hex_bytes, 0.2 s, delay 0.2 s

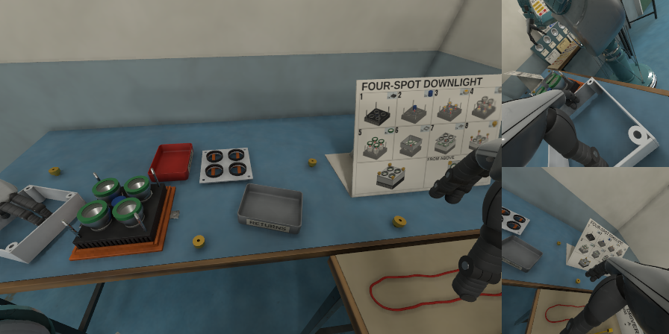R 208 187 115, 0 100 0, 46 0 89, 96, tips 15 -12 123, 21 106 124, 4 106 125. L -522 402 274, 0 100 0, -98 0 20, 96, tips 13 8 122, 21 -124 111, 5 -118 115. Base. Camera 438, 0 66 75, 100 0 0

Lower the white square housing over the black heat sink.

8008008008008008000008008008008008008008008008007CE7606037FB7FD74E00080C7FA7F68017F17F18017EC7F7800800800
